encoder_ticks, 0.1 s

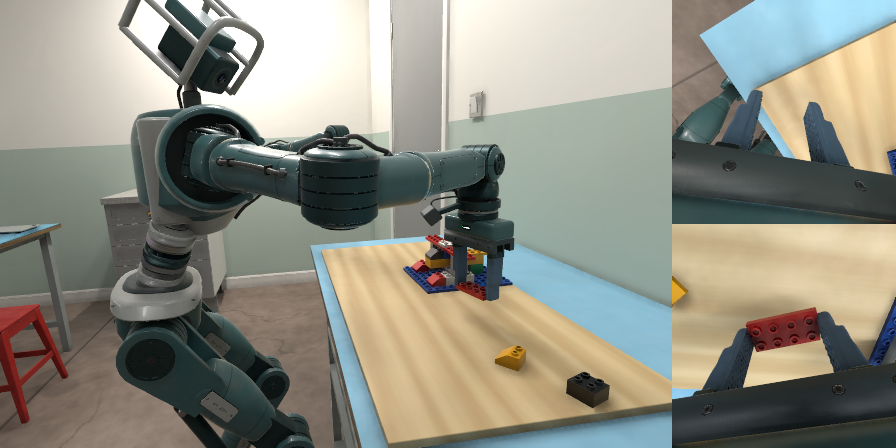R joints 73 71 -73 96 -96 91 20, 450 -409 76, 1 0 -100, -8 100 0, 63. L joints 85 43 -76 111 -90 101 106, 418 159 142, 0 0 -100, 61 -79 0, 42. Torso joints 335. Base. Camera 20 -905 325, 33 92 -21, 94 -35 -5
2879,2852,1212,3140,961,3079,2277,63,3012,2533,1182,3314,1025,3199,3255,42,335,0,0,2048

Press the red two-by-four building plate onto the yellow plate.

2933,2762,1226,3079,965,3147,2334,53,3010,2533,1181,3314,1024,3197,3255,42,337,0,0,2048
